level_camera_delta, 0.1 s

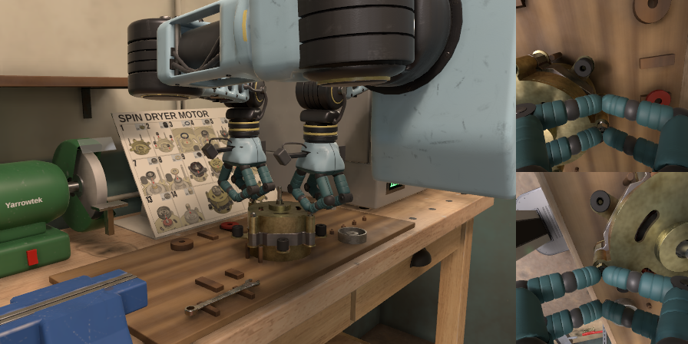R 108 224 798, 0 100 1, -50 0 86, 0, tips 19 -8 109, 19 8 108, -19 6 108, -19 -6 108. L -26 224 875, 1 100 -1, -62 1 78, 0, tips 19 6 108, 19 -6 108, -19 -8 109, -19 9 109. Base. Camera 318, 0 18 98, 100 0 0

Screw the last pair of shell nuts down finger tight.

R502500488500572500499t500506497i500492495m500494496r500506496 L496501511501572500500t500499500i500501499m500503498r500497498 B500500500
